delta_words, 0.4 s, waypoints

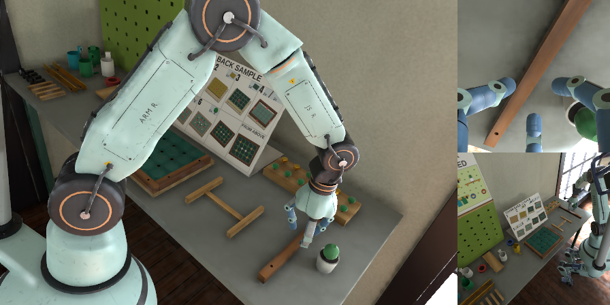R 258 616 544, 0 100 0, 72 0 -69, 44, tips 0 -30 147, 26 15 147, -26 15 147. Base. Camera 678, 7 59 81, 99 -12 0

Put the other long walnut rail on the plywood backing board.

R left 1 down 34 away 1 tipaway 0t500500500i500500500m500500500 B500500500
